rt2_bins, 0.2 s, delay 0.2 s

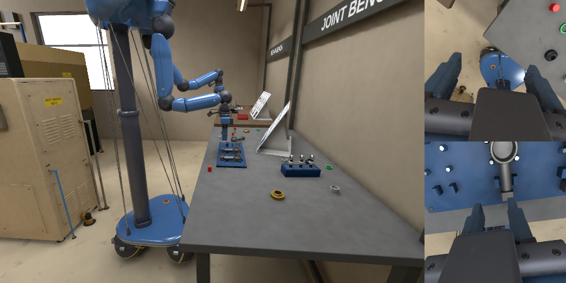R 361 -351 95, 0 -1 -100, -45 -89 0, 36. L 600 214 232, 0 0 -100, 0 -100 0, 94. Base. Camera -152 -1298 424, 40 86 -31, 91 -42 0

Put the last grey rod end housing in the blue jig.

0 158 149 125 129 129 145 142 128 128 128 128 128 128 0 128 128 128
